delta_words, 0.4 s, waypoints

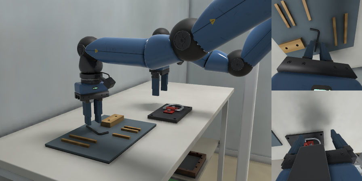R 103 242 1069, 0 100 0, 43 0 90, 94. L -138 271 775, 0 100 0, -82 0 -58, 25. Camera 1159, 0 22 98, 100 0 0

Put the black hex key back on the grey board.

R right 0 L right 3 up 15 near 2 tipaway 0 open 69
